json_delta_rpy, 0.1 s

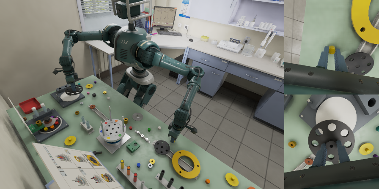R 477 -57 100, -1 1 -100, -33 -94 0, 27. L 152 628 20, 0 1 -100, 97 26 0, 17. Base. Camera 630 855 739, -51 -58 -63, -78 62 7

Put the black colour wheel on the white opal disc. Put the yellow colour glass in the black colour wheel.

{"right": {"position": {"x": 7.9, "y": -9.2, "z": -3.2}, "grip": 0.19}, "left": {"grip": 0.10}}
